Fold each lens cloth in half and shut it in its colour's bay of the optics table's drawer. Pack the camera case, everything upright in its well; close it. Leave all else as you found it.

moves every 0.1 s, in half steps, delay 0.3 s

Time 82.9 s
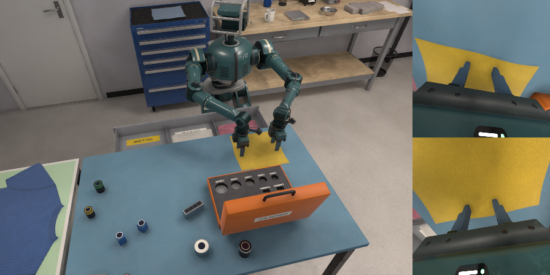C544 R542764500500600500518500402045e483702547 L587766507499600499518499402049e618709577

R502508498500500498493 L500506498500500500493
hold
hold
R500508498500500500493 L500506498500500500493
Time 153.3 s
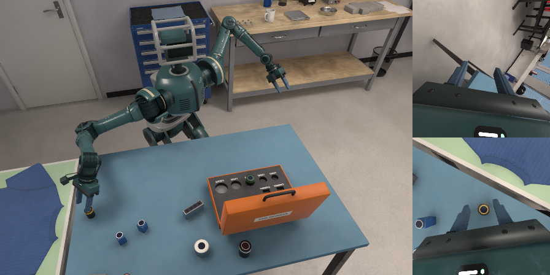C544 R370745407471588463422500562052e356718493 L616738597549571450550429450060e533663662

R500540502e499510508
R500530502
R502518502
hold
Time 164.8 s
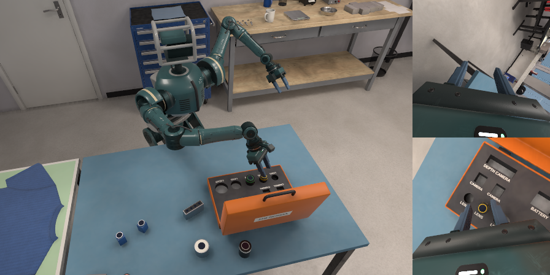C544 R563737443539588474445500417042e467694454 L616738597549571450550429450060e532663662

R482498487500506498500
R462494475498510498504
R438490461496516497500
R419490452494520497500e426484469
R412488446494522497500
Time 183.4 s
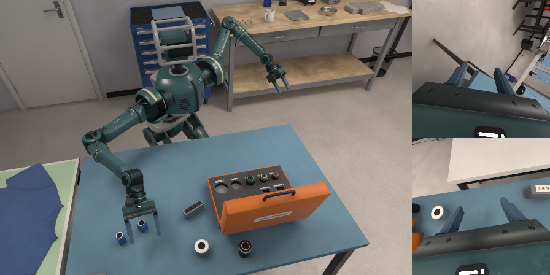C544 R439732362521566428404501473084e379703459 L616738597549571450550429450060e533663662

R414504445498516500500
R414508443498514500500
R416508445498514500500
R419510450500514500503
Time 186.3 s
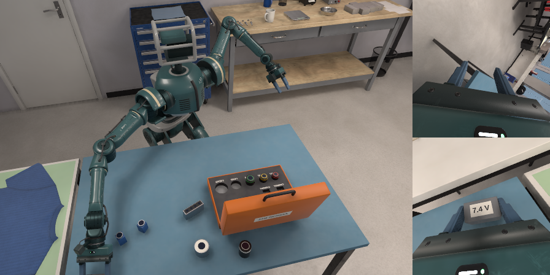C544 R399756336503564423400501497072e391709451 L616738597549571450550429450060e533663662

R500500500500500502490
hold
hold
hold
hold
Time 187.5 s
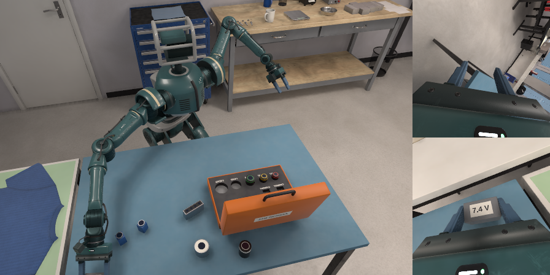C544 R400751336502564423400500497072e389706452 L616738597549571450550429450060e533663662

R548468537
R563482545500496500500
R573488549
R572488551500496500500
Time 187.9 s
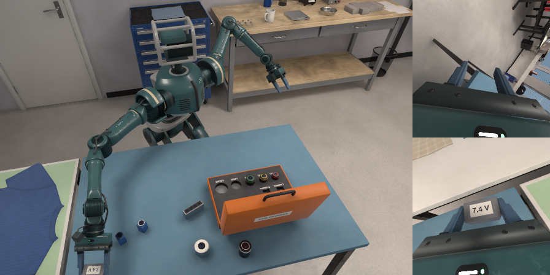C544 R404738340503564424400501496072e384704455 L616738597549571450550429450060e533663662

R574490553
R574492555
R574494555500496500500
R572494555
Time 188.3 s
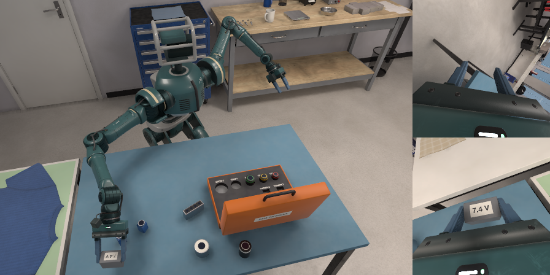C544 R420735350505564423400500494072e380704458 L616738597549571450550429450060e533663662

R572492555500496500500
R576492556
R574490553500496500500
R570488551
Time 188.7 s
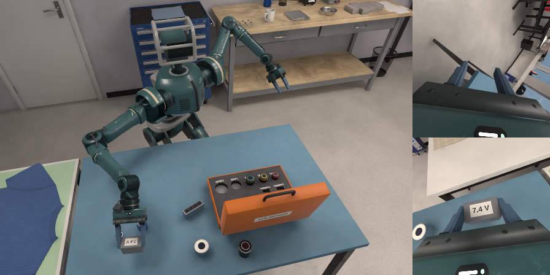C544 R435734362506564423400500492072e380704458 L616738597549571450550429450060e533663662

R568488550e523492486
R572492553502496500500
R572494551
R573494547500498500500
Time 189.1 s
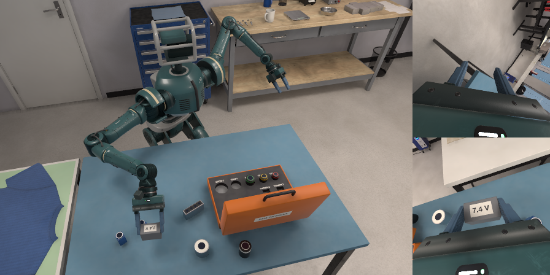C544 R450731373508564423400500490072e384703455 L616738597550571450550429450060e533663662

R578492542500498500500
R581494538500496500500
R581498534
R579502534500496498500
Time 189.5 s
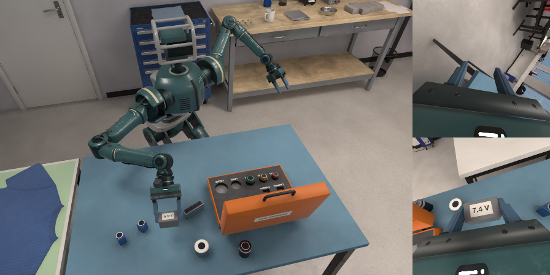C544 R466730384509564424401500488072e393703450 L616738597549571450550429450060e533662662

R579502534
R581502534500498500500
R584502533498496500500
R584500531
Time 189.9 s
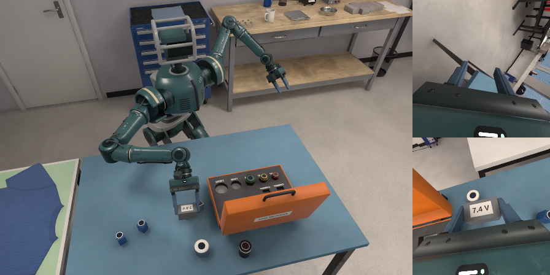C544 R481730390511564424401500486072e402703446 L616738597549571450550429450060e533662662

R584500529500498500500
R584502529500498500500
R584504529500496500500
R585504527
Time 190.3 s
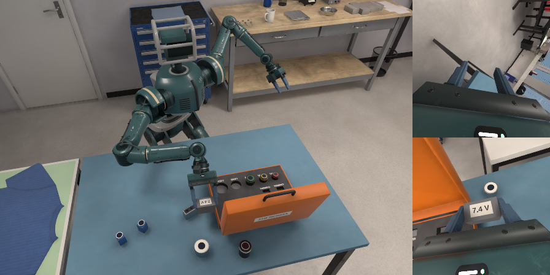C544 R499730397513564424401501484072e418704443 L616738597549571450550429450060e533662662

R587500527500496500500
R586502529
R567514524
R544532518
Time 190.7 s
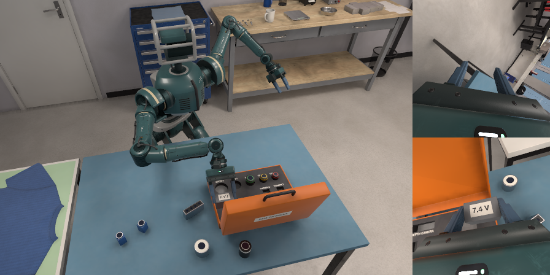C544 R520731403514564425402500482072e440705443 L616738597550571450550429450060e533662662

R521540508
R508536501
R502530500500498500500
R502524502
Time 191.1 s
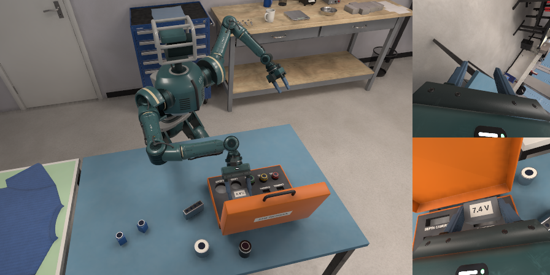C544 R532736408515564425402500481072e450707446 L616738597549571450550429450060e533662662

R500520502
R500514502
R500510502e503458496
R500506502
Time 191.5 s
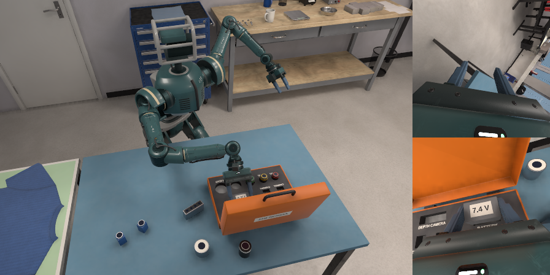C544 R533742408515564425402500480072e450710446 L616738597549571450550429450060e533662662

hold
hold
hold
R500500500
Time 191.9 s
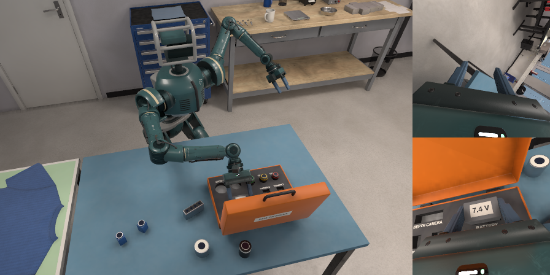C544 R533744408515564425402500480072e450705445 L616738597549571450550429450060e532663662

hold
R498500498
R494500497498502500500
R494502497
R496504499500500500500
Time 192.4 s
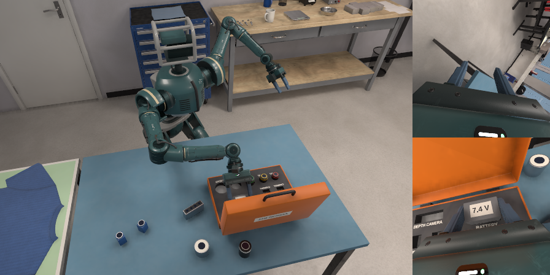C544 R533745408515564425402500480072e450705445 L616738597549571450550429450060e532663662

hold
R500500500
hold
hold
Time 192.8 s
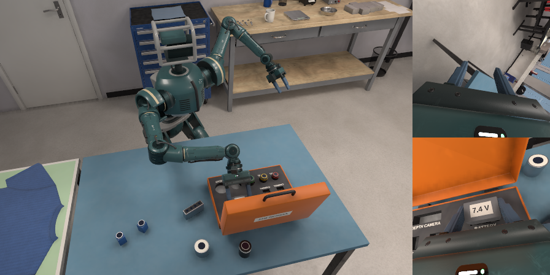C544 R532745407515564425402500481072e449705445 L616738597549571450550429450060e532663662

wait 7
R500498502
hold
R502498502
hold
hold
hold
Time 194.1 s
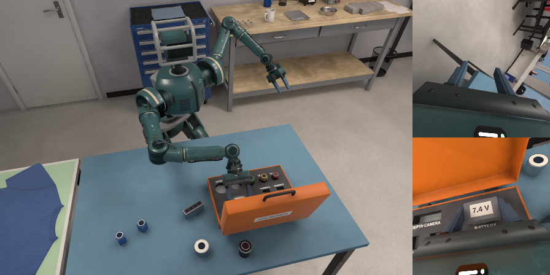C544 R532745408515564425402500481072e449705445 L616738597549571450550429450060e532663662

hold
R500502500
R500504500
R500508500
R500508500
R500510502
R500510502
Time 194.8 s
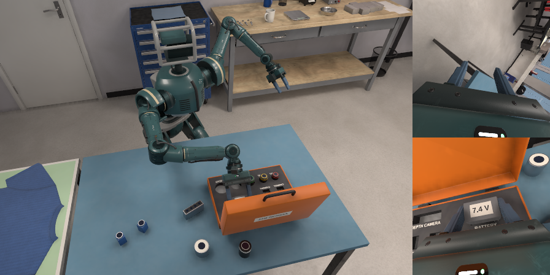C544 R532746408515564425402500481072e449706445 L616738597549571450550429450060e532663662

R498510500
R498508498
R498508498
R498510500
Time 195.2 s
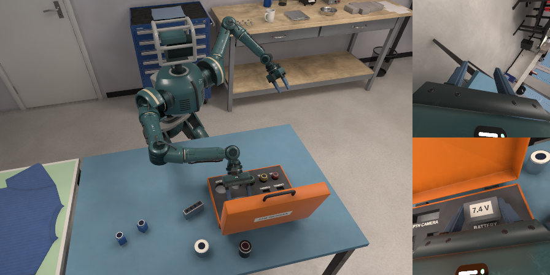C544 R532748408515564425402500481072e449707445 L616738597549571450550429450060e532663662

R498510500
R498506500
hold
hold
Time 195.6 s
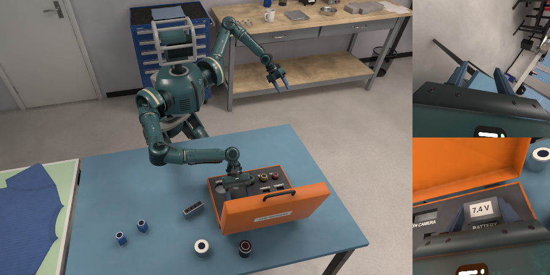C544 R532750408515564425402501481072e449708445 L616738597549571450550429450060e532663662

R498506500500500502514
R498506500500500502510
R500502500
hold
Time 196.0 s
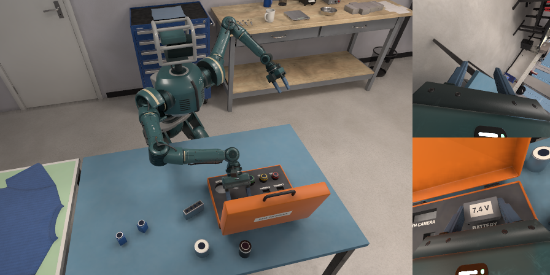C544 R532751408515564425402501481076e449708445 L616738597549571450550429450060e532663662

hold
hold
R500474498
R500448498
R500434500
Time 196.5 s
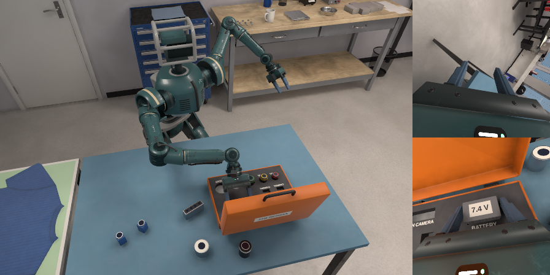C544 R532751408515564424402500481082e449708445 L616738597549571450550429450060e532663662

R500440500
R500462500
hold
hold
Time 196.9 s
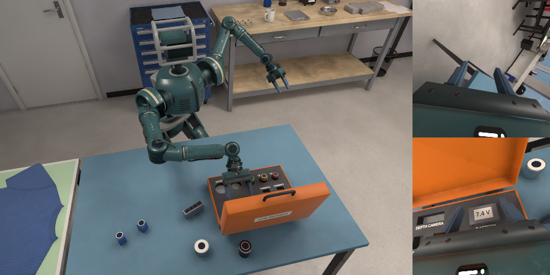C544 R532739408515564425402500481082e449703445 L616738597549571450550429450060e532663662

hold
hold
R478498496500496500503
R453494492500490500494
R432488484498484498500
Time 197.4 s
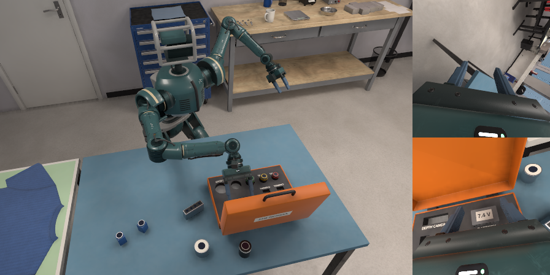C544 R532737408515564424402500481082e449702445 L616738597549571450550429450060e532663662

R422484483498480498493
R412484483498480500500e379492495
R407488488498480500497e377492505
R405490488498480500500
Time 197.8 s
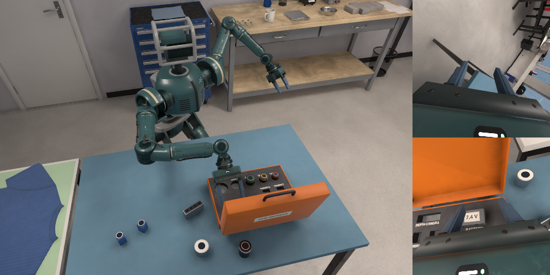C544 R519735405523563426405501470072e431702442 L616738597549571450550429450060e532663662

R405492486498480500496
R405492484498478500500
R406490482500478500496
R408490482500480498500
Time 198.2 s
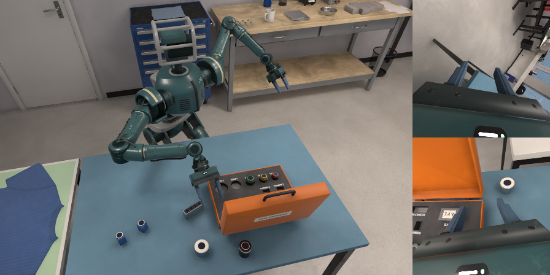C544 R499733402535561429410500456065e405702445 L616738597549571449550429450060e533663662

R409490484498480498497
R409498484498478500500
R409506484498476500500
R409510484498476498500
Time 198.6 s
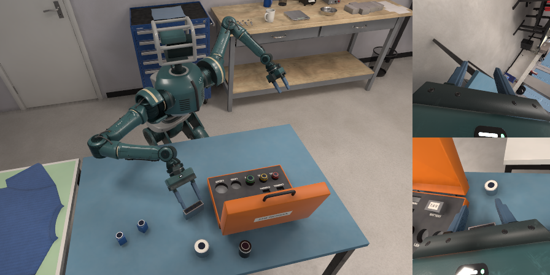C544 R479731399546560435418501443058e382703457 L616738597549571449550429450060e533663662

R407508486498476498496
R405508484498476500500e453510559
R408510482498476500497e463514550
R407508484498476498500e473514542
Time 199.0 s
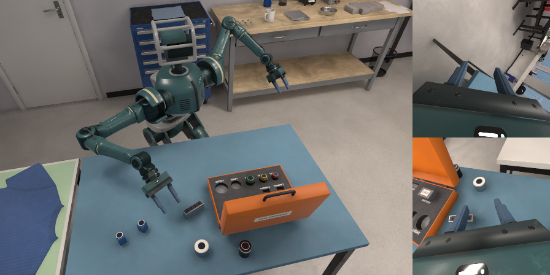C544 R459732396558559443429501429054e367705471 L616738597549571449550429450060e533663662

R411510487498476498500e480516533
R431528488498480500500
R455546490500486500500
R476548496500492500500
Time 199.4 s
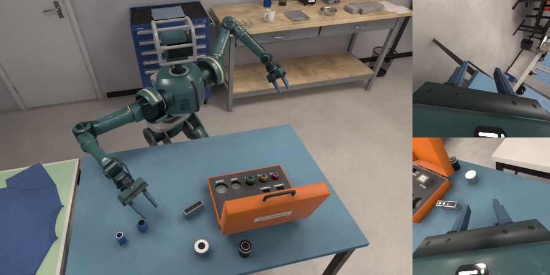C544 R439734392567558453442501418051e360708480 L616738597549571450550429450060e533663662

R490536498
R498520500
hold
hold
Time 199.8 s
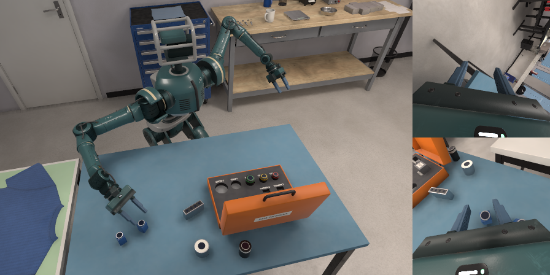C544 R433743391570557458448501415051e360710481 L616738597549571450550429450060e533663662

hold
R500508500500500502503
R498520502500498500497
R498532500500498500500
R498538498500498500500
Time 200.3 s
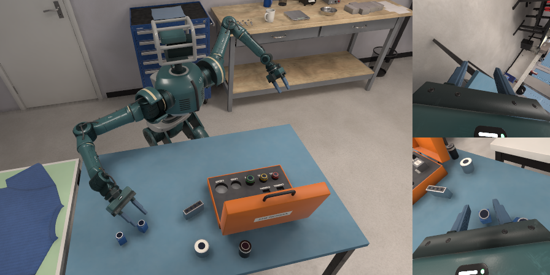C544 R433744391570557458448500415051e360710481 L616738597549571450550429450060e533663662

R500538498
R500536500500498500500
R500526500500498500500
R500516500500498500503
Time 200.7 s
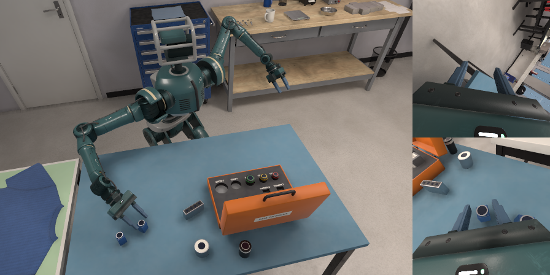C544 R433752391571557459449501414048e361710480 L616738597549571450550429450060e533663662

R500508500
R500502500500500500496
hold
hold
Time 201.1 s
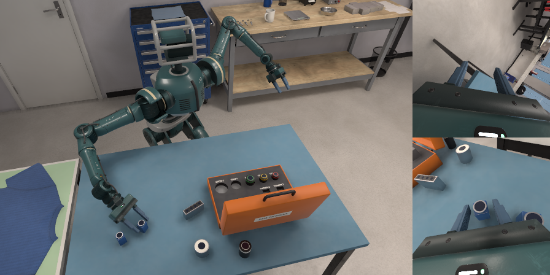C544 R432756391571557460450500413051e361711479 L616738597549571450550429450060e533663662

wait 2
R500500500500500500492
hold
R500500500500500500492
hold
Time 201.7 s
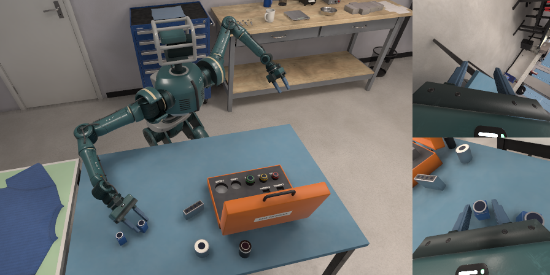C544 R433756391571557460450500413042e361711479 L616738597549571450550429450060e533663662

R500500500500500500492
hold
hold
hold
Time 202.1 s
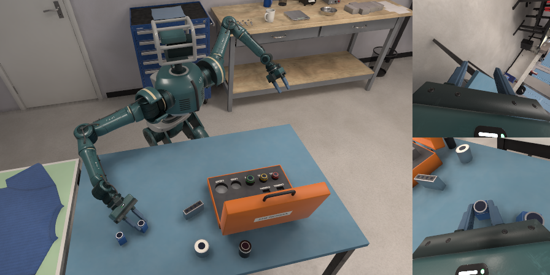C544 R433756391571557460450500413031e361711479 L616738597549571450550429450060e533663662

R500500500500500500492
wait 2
R502482500
R502460500e497502506
R504436501
R508424501
R523430508500496500500
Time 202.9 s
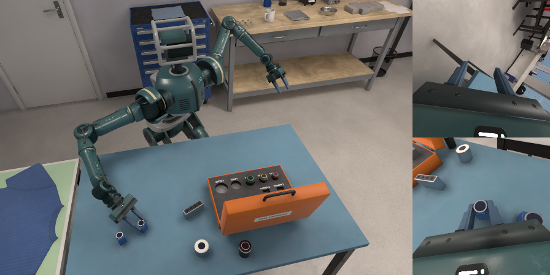C544 R433754391571557460450501413029e361710480 L616738597549571450550429450060e533663662

R542444513500492500500
R564462519500488500500
R577476523500486500500
R584484529500484500500
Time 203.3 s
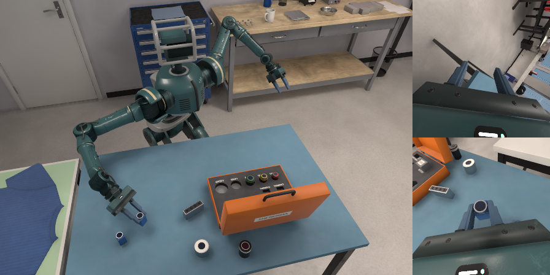C544 R435740392572557460451501413029e361709480 L616738597549571450550429450060e533663662

R586486531500484498500
R586486531500484498500
R586484531500484500500
R584484531500484500500
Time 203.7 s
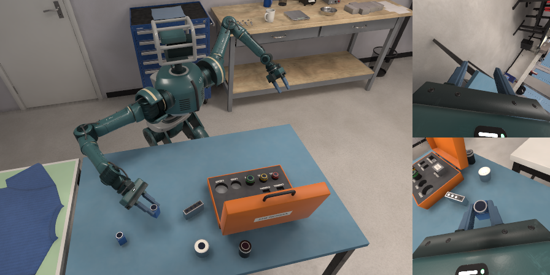C544 R453734397576558469462501408029e365706473 L616738597549571450550429450060e533663662

R584484531500484498500
R584484529500486498500
R583484524500486500500
R581486524498484500500
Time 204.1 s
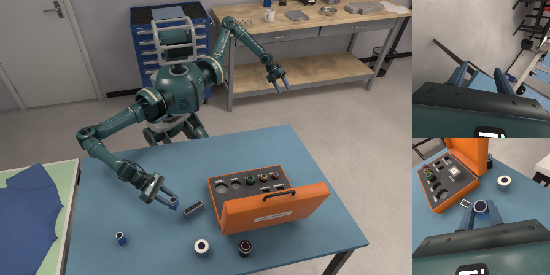C544 R471731404579558478473501404029e373704465 L616738597549571450550429450060e533663662

R583488526498486500500
R585494527500488500500e555486465
R585496523500490500500e559482465
R586498521500490500500e565484466
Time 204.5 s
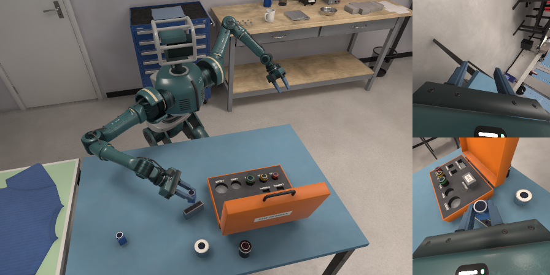C544 R487728408581557486482501402029e380703458 L616738597549571450550429450060e533663662

R587498523500490500500
R587500523500490498500
R586504521500490498500
R586506519500490500500
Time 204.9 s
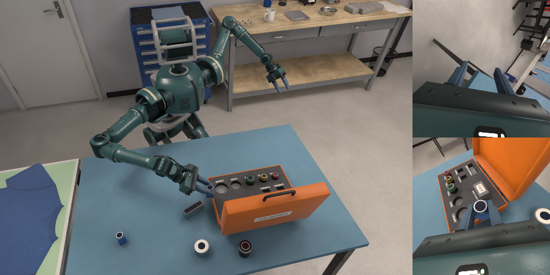C544 R508727414582558494492501400029e397699449 L616738597549571450550429450060e533663662

R586504517500492500500
R586506517500492500500
R584506517498490500500
R584504520498490500500
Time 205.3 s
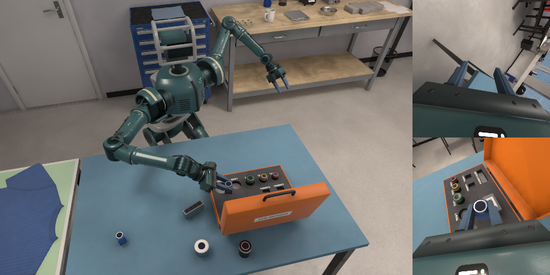C544 R526728418582557500499501400029e413699444 L616738597550571450550429450060e533663662

R583502522500492498500e581496500
R585500523500492498500
R586500521500490500500
R586500519500490500500
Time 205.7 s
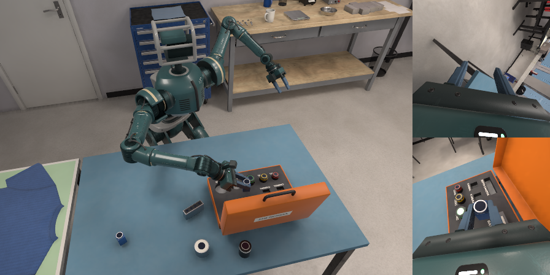C544 R545729422582557506506501400029e430699442 L616738597549571450550429450060e533663662

R586500517498492500500
R586500519498492500500
R584506520500490500500
R568522518500492500500
